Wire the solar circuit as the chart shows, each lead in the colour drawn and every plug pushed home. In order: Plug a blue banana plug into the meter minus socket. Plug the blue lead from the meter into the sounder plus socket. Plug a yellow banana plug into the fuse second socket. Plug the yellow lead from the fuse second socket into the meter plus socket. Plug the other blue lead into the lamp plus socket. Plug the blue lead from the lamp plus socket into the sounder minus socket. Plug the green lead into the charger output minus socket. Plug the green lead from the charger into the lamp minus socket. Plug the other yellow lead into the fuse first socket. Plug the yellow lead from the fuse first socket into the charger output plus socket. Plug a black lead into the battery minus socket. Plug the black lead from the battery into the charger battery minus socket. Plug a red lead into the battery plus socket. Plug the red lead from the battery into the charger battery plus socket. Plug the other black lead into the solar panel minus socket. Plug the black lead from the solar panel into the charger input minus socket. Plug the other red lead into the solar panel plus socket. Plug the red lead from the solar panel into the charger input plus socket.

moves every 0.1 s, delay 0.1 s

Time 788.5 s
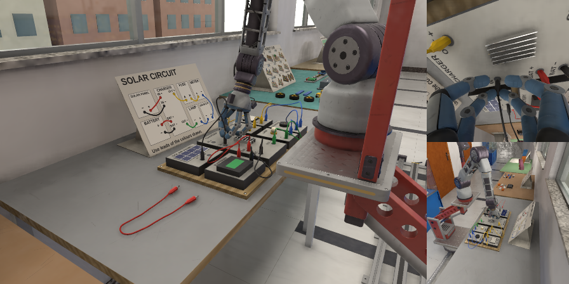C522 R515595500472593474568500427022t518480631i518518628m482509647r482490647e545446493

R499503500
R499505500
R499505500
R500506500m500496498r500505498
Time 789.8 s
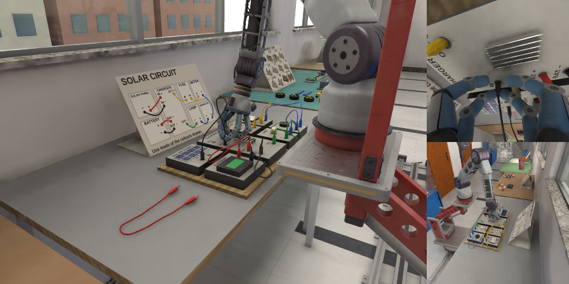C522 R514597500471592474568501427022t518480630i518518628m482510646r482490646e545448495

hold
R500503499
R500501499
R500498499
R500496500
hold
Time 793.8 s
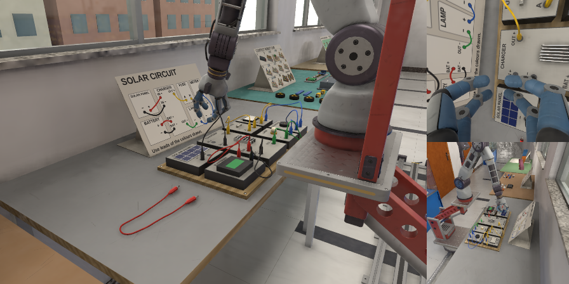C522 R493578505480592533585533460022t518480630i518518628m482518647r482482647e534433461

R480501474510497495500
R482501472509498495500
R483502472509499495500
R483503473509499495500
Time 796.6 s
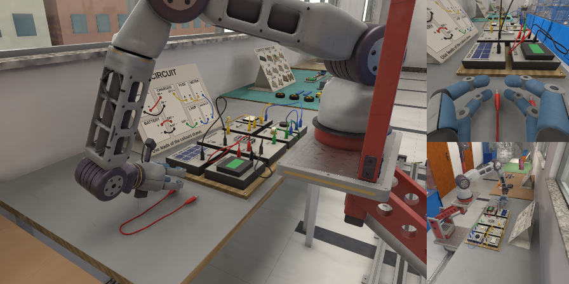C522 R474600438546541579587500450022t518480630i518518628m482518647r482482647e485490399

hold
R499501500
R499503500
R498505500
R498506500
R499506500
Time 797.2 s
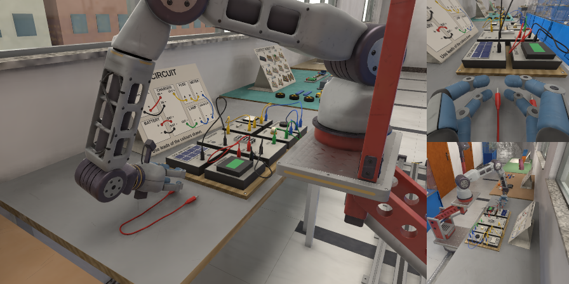C522 R473602438546541579587500450022t518480630i518518628m482518647r482482647e484492399

R499506500
R499505499
R498505499
R499505499
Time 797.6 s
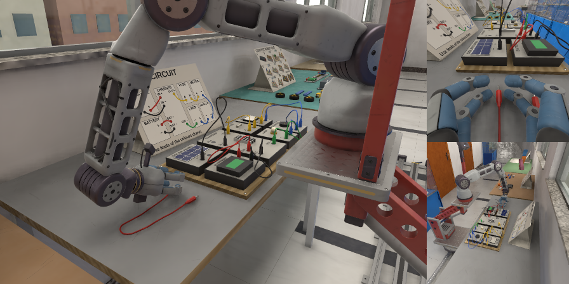C522 R473604438546541579587500450022t518480630i518518628m482518647r482482647e484494399

R499506499499499499500
R500505499
R500503500500500500500
hold
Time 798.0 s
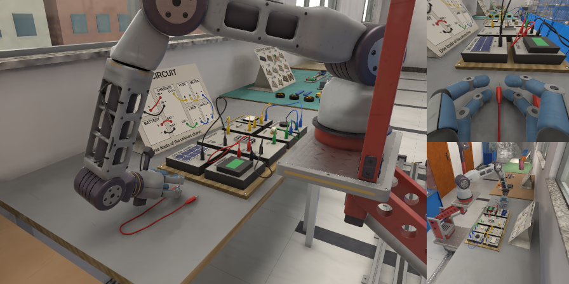C522 R472606437545541579587499451022t518480630i518518628m482518647r482482647e484496399

R500501501
R500502500
R500502500
R500502500
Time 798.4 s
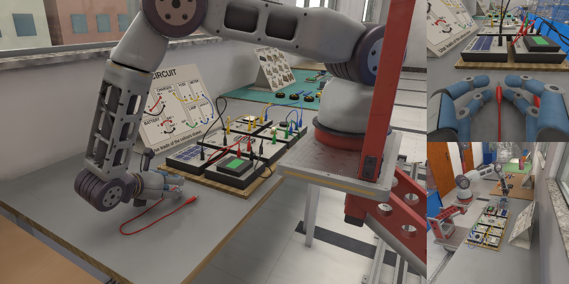C522 R472607437545541579587499451022t518480630i518518628m482518647r482482647e483496399

hold
R499502500
R500502500
R500503500
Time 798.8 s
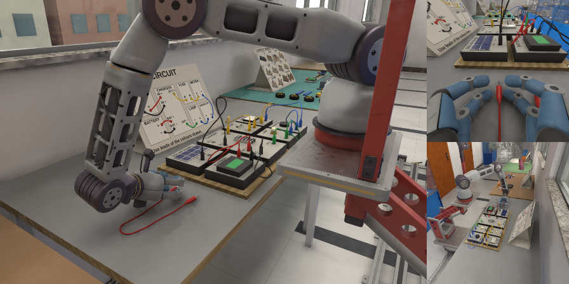C522 R472607437546541579587499450022t518480630i518518628m482518647r482482647e483497399

R500500500
hold
Rm500499500
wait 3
R500501500
R500502500m500501500
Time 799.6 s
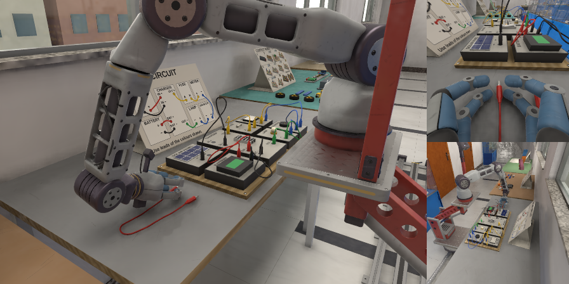C522 R472607437545541579587499451022t518480631i518518628m482518646r482482647e483496399

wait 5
Rm500486495
Rm500485494r500514495
Rm500485494
Rm500489496r500514495
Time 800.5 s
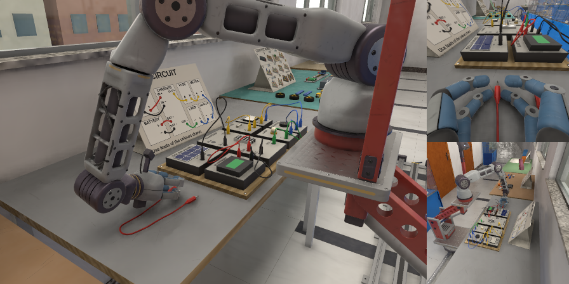C522 R472607437545541579587500451022t518480630i518518628m482508643r482484646e483497399

Rm500489497
hold
Rm500488496
Rm500487494
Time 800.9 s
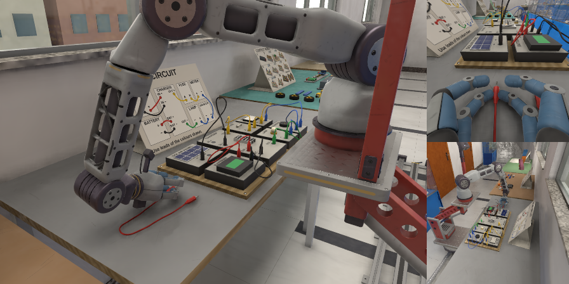C522 R472607437545541579587500451022t518480630i518518628m482507644r482484646e483497399

Rm500486492
Rm500486492
Rm500486492
Rm500486492
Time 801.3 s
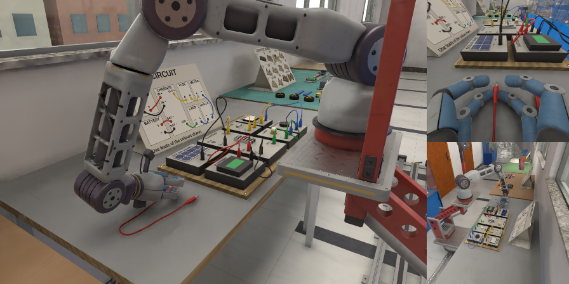C522 R472607437545541579587499451022t518480631i518518628m482506643r482484646e483497399

hold
R500499501
R500494503499499500500
R500487505499498501500
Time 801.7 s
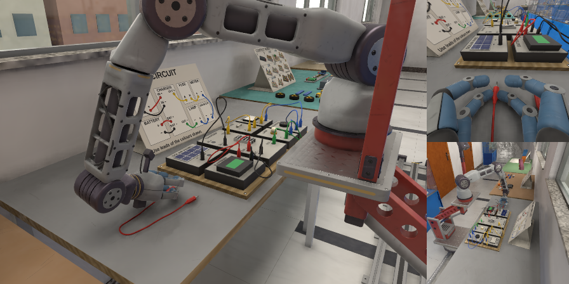C522 R472607438545541579587499451022t518480631i518518628m482505642r482483646e483495399

R499482506498496503500m500490497
R499481509496493504500
R499481513495490505500
R500483516493488506500m500488495
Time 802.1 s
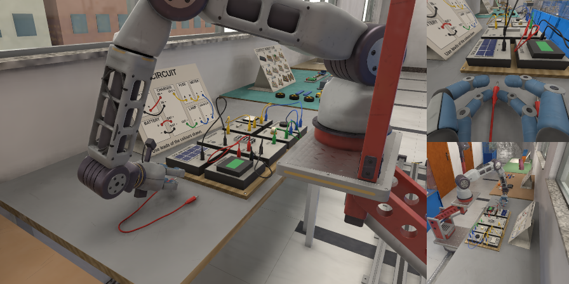C522 R472600441538546581590501457022t518480631i518518628m482505643r482483647e487484401

R502484517492487506500m500486492
R502484518491488507500
R501484519489489508500
R501483520488490508500
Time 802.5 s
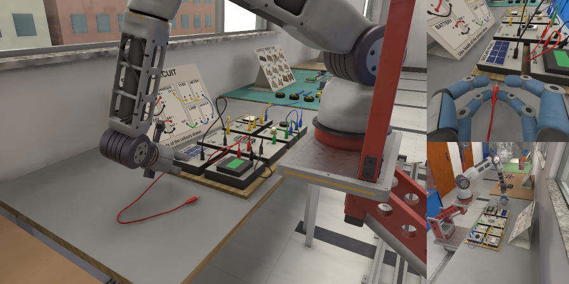C522 R471594448519558579596506473022t518480631i518518628m482504642r482482647e493467407

R502483520487490508500
R503485521487490508500
R503486522487489507500
R503488523487489506500
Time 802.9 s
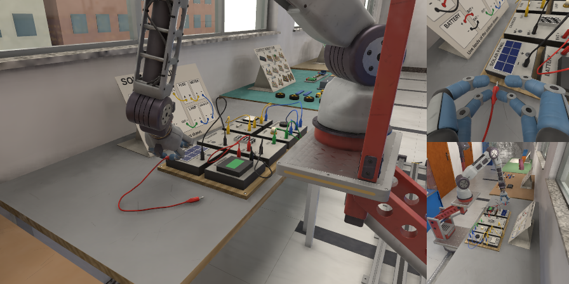C522 R472588456501572569598512485022t518480631i518518628m482502641r482485646e502452418

R504489524486488506500m500501501
R504490524486489506500
R499502494504503498500
hold
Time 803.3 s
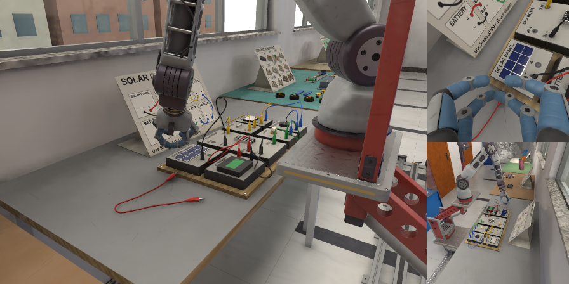C522 R473584465486583554598518497022t518480631i518518628m482501641r482489645e509444427

hold
hold
R499501499500500500500m500497499
Rm500514505r500492502
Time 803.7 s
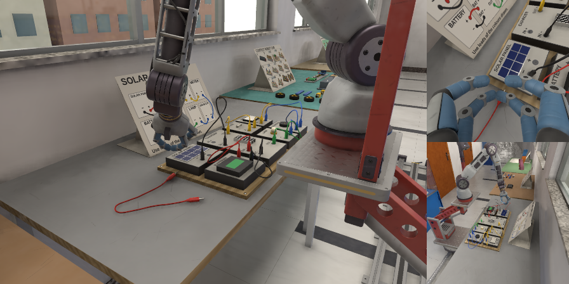C522 R472586460494578562599515492022t518480631i518518628m482502642r482490644e506447423

hold
Rm500513504
Rm500507502
hold
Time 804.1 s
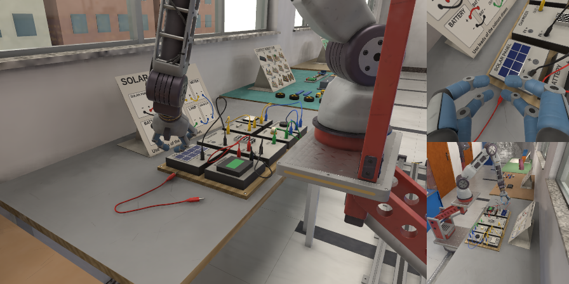C522 R472586460493578562599515492022t518480630i518518628m482515646r482483646e506447423

Rm500502500
hold
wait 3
R499501500502501499500
R498503499504502499500
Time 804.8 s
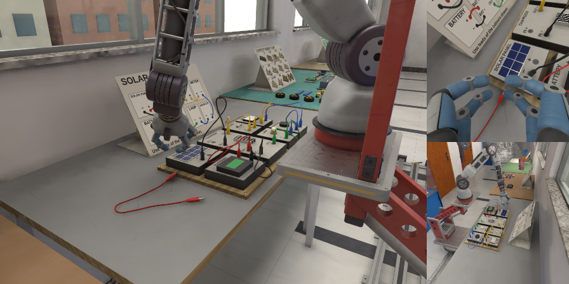C522 R472586460494577563599515491022t518480630i518518628m482518646r482482646e505448422

R496505498507503497500
R496505498509505496500
R496507497511506495500
R496508495513508494500
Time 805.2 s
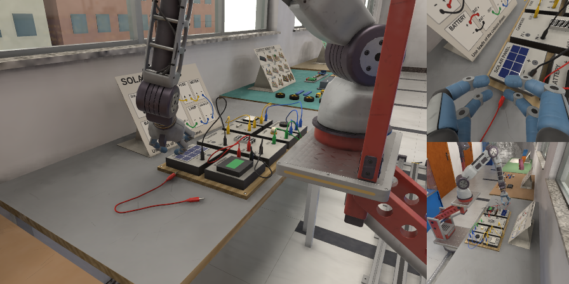C522 R471588460502570572598511487022t518480630i518518628m482518646r482482646e500455418

R496508494514509493500
R495508495514510493500
R496508495513511494500
R496509494512513494500
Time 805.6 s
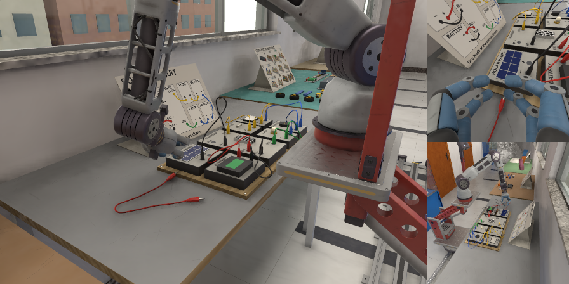C522 R469591458518554582597506475022t518480630i518518628m482518646r482482646e491468412

R497508494510514494500
R496509496509514494500
R497509497507514494500
R497510497506514495500
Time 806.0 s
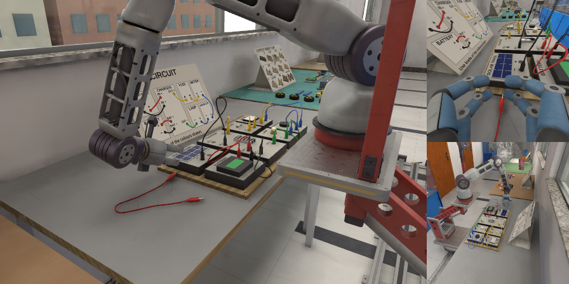C522 R468594456538541583590502457022t518480630i518518628m482518646r482482646e485483410

R498513496505512496500
R499516496503509496500
R500515497502505497500
R501511499501503499500
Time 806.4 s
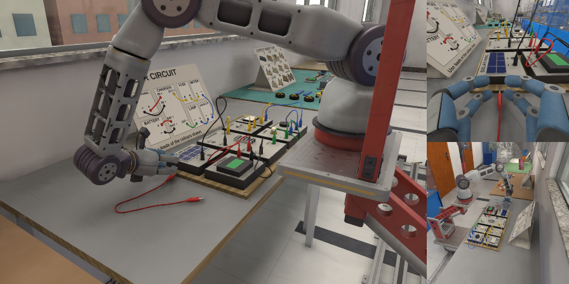C522 R468599454551535578584500445022t518480630i518518628m482518646r482482646e481494412

R501507500
hold
hold
hold
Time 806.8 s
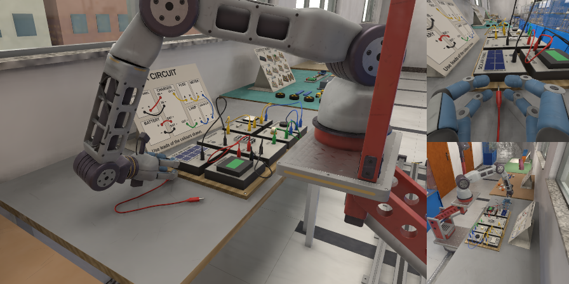C522 R469601454552535578583500444022t518480630i518518628m482518646r482482646e481496412

hold
R500502500
R500504500
R500506501
R500506501500500499500
R500506501
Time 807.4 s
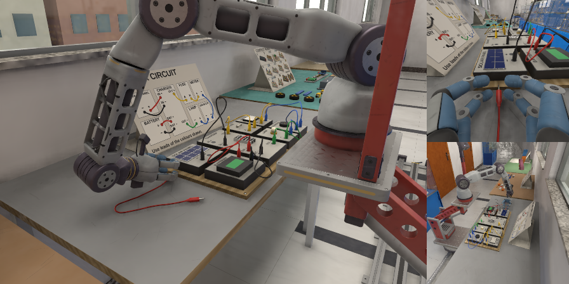C522 R469602454552535578583500444022t518480630i518518628m482518646r482482646e480498412

R500506500
R500506500500501500500
R501506500
R501505501
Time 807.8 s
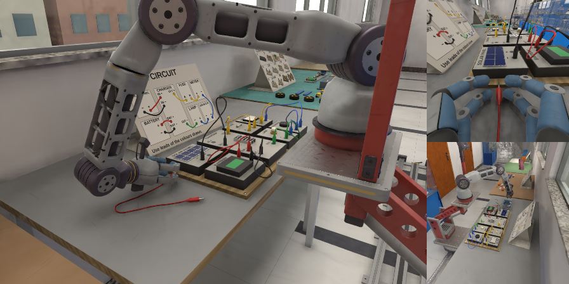C522 R469605454553534578583500444022t518480630i518518628m482518646r482482646e480501412

R500504500
R500503500
R500502500
R500502501
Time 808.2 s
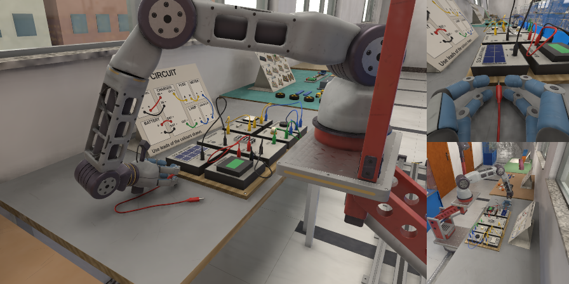C522 R469606455553534578582500443022t518480630i518518628m482518646r482482646e479502412

hold
R500502500
hold
R500502499
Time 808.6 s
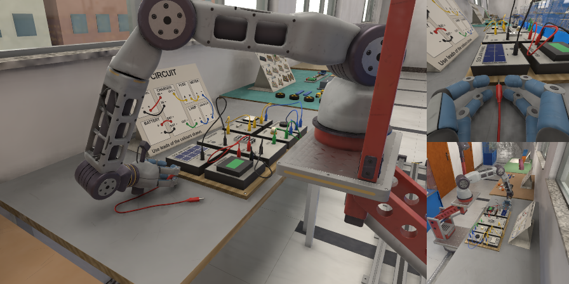C522 R469607455553534578582500443022t518480630i518518628m482518646r482482646e479502412

R500502499
R500503500
R500500500m500501501r500500501
hold
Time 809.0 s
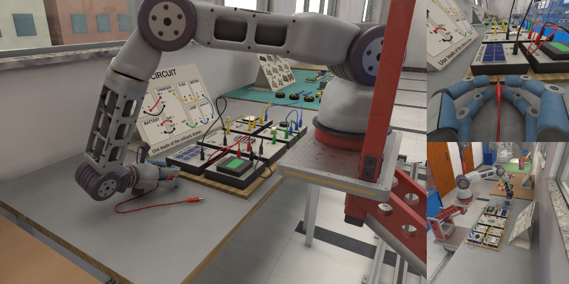C522 R469607455553534578582500443022t518480630i518518628m482518646r482482646e479503412

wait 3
Rm500499499r500500499
hold
Rm500499498r500500498
Rm500500499
Rm500501500
Rm500501501r500500501
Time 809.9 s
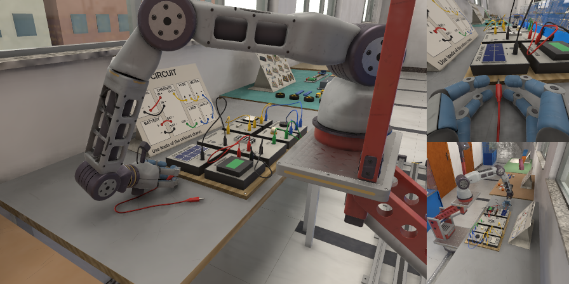C522 R469607455553534578583500443022t518480631i518518628m482517645r482482645e479502412

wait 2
Rm500500501r500500501
hold
R501500501r500499502
R502500502
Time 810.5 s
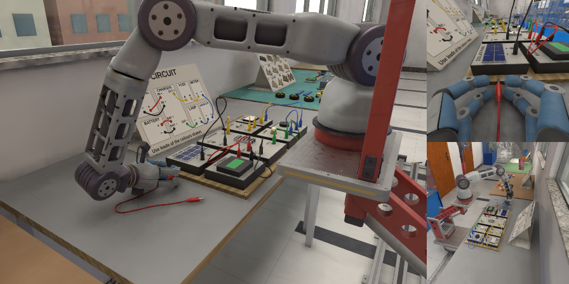C522 R469607455553534578583500444022t518480631i518518628m482518647r482482647e479502412

Rr500499501
Rr500500499
Rr500500498
Rr500500498
Rr500500498
Rm500500499r500500499
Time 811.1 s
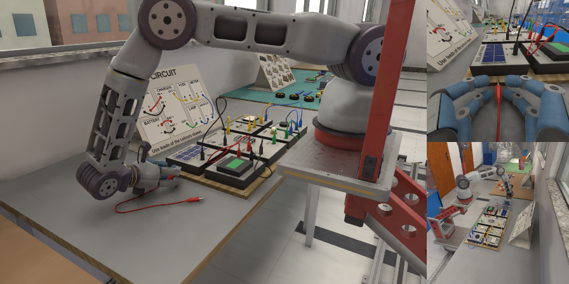C522 R469607455553534578583500443022t518480631i518518628m482518647r482482645e479502412

Rr500500501
Rm500495499r500507501
Rm500486495r500512497
Rr500514495
Rm500487495r500514494
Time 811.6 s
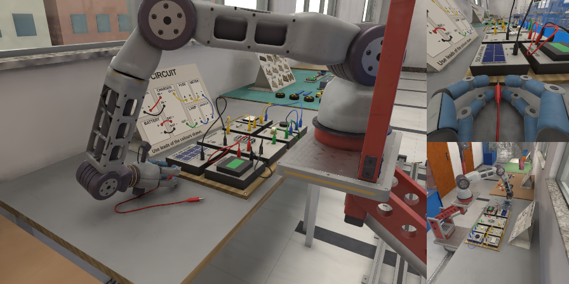C522 R469607455553534578583500444022t518480630i518518628m482512645r482488645e479502412

Rm500486494r500515493
Rm500485493
hold
hold
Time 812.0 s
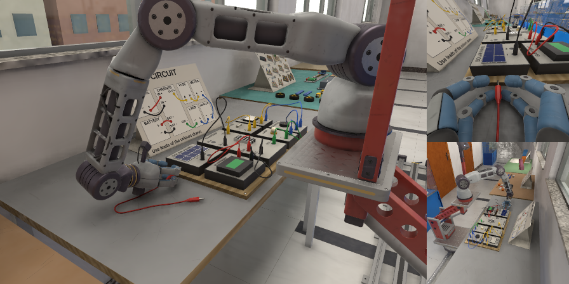C522 R469607455553534578583500444022t518480630i518518628m482511644r482489645e479502412

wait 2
R500494502500499501500
R500488503499499502500
R499482503498497503500
R499481502497494503500
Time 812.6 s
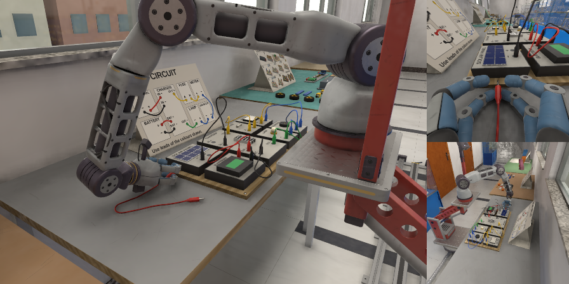C522 R469604456552536578583501444022t518480630i518518628m482511644r482489645e480497413

R499482502495491505500
R500484503493489507500
R501484504491488509500
R502485504490488509500
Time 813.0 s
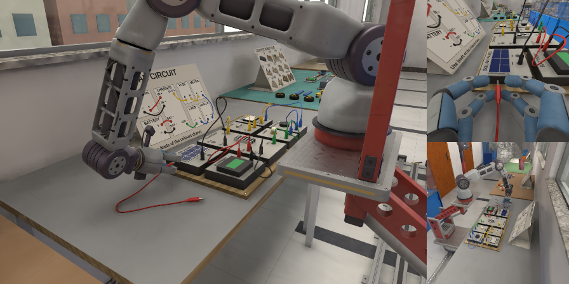C522 R469598457538545581590504456022t518480630i518518628m482511644r482489645e485481412

R502485505489488509500
R501485505488489509500
R501484506487490510500
R501485507487490510500
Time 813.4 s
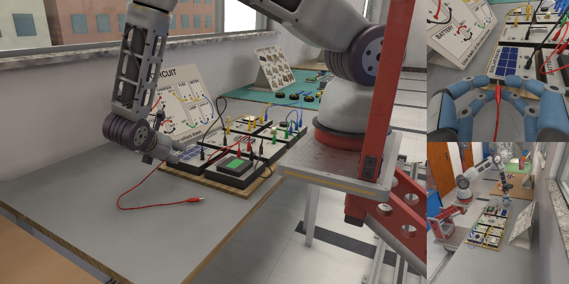C522 R469592459518562577595509470022t518480630i518518628m482511644r482489645e494464416

R503486509487489509500
R505487512488487508500
R506488515488486508500
R507489517487486507500
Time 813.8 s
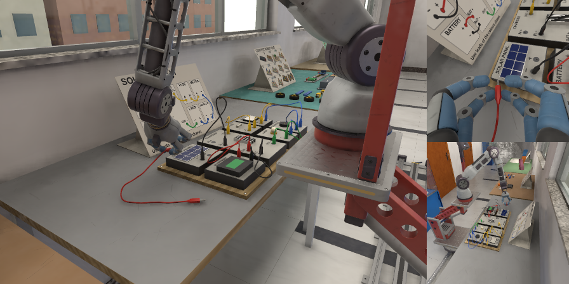C522 R469587463498575566597517484022t518480630i518518628m482511644r482489645e504449424

R507489519486487507500
R508489519486488506500
R507490519486490505500
R507491518486491505500
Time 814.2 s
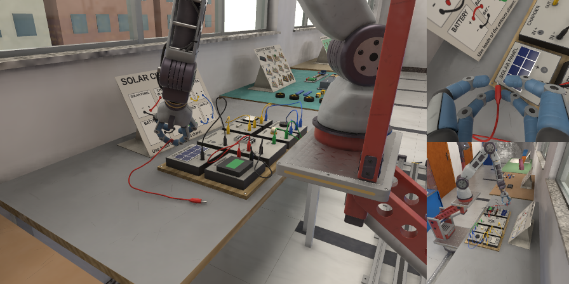C522 R472583470481585548597524497022t518480630i518518628m482511644r482489645e515439437

R507492518486492504500
R509493517486493503500
R510496516486496501500
R512500514485499499500
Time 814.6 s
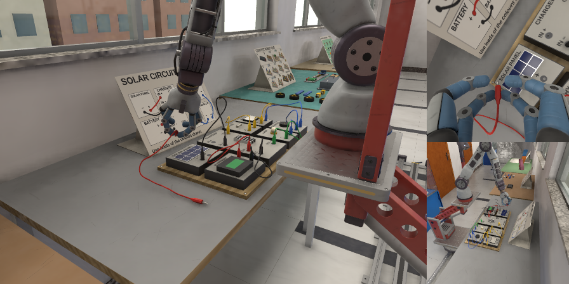C522 R474580476472592529596528502022t518480630i518518628m482511644r482489645e525434448

R511503512484502499500
R512504510483503499500
R511504509483503499500
R510504509484502499500
